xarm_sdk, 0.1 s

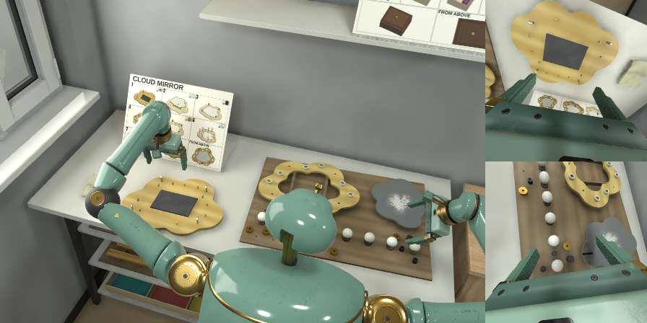R 537 -330 128, 30 56 -77, 93 3 37, 110. L 537 452 193, 15 0 -99, 0 100 0, 110. Base. Camera -508 -38 1163, 74 17 -65, 24 -97 2
right.set_servo_cartesian([536.6, -330.2, 128.4, 154.3, -30.8, 105.4])
right.set_gripper_position(850)
left.set_servo_cartesian([536.6, 452.0, 193.2, -179.9, 8.5, 179.9])
left.set_gripper_position(850)
base.move(0.0, 0.0, 0.0)

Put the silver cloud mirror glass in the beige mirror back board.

right.set_servo_cartesian([550.4, -332.7, 127.6, 171.3, -47.2, 75.8])
left.set_servo_cartesian([536.0, 451.9, 193.6, -179.9, 8.6, 179.9])
base.move(-0.1, 0.0, 0.0)
